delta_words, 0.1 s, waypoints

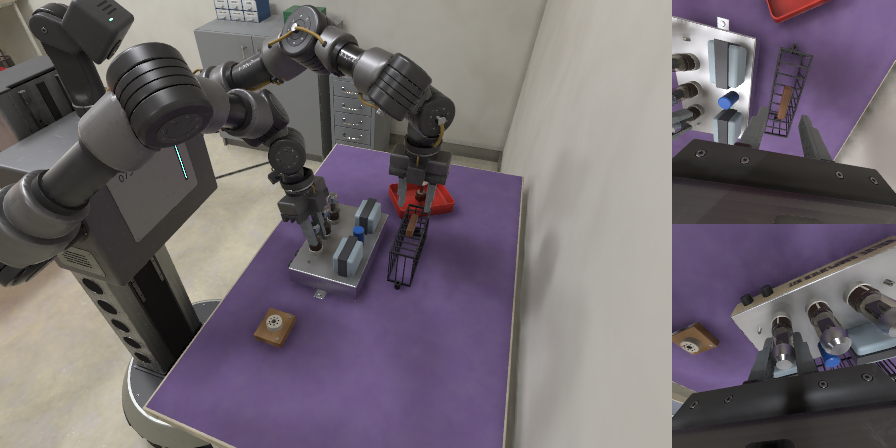R -61 603 631, 21 97 -13, 51 0 86, 25. L 150 529 646, 0 100 0, 93 0 -36, 44. Camera 700, -2 67 74, 100 3 0

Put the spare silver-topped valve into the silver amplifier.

R left 2 up 1 tipaway 0 open 15 L left 1 tipaway 0
